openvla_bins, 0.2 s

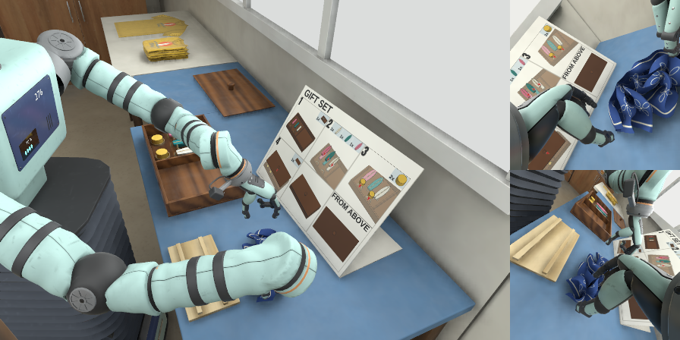R 15 213 681, -2 78 62, -11 -62 78, 35, tips 13 7 105, 13 72 105, 5 36 62. L 15 105 821, -2 78 62, -100 1 -4, 34, tips 13 -8 105, 13 -71 105, 5 -36 62. Base. Camera 677, 2 -79 -62

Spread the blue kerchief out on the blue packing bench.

127 133 131 128 128 128 64 128 132 128 128 122 128 128 128 128 127 135 133 128 129 129 58 128 123 128 128 134 128 128 128 128 128 128 128
